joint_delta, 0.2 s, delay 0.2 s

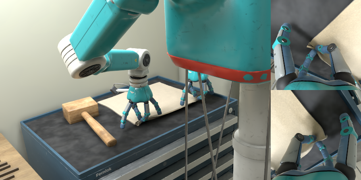R joints 80 31 -126 92 79 -36 -92, 386 -193 24, 0 -1 -100, -100 7 0, 1, tips 0 -8 119, 75 0 122, 0 7 119, -77 0 121. L joints 50 19 -76 77 -126 75 66, 400 70 22, 1 0 -100, 100 -7 1, 0, tips 0 8 120, 76 0 121, 0 -5 118, -76 0 122. Torso joints 683. Camera -422 676 516, 76 -55 -35, -61 -79 -8

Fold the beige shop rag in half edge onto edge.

R534525507552501483516499t500523480i500500500m500468469r501500500 L515522512560512537525500t500475479i501500500m500532468r501500501
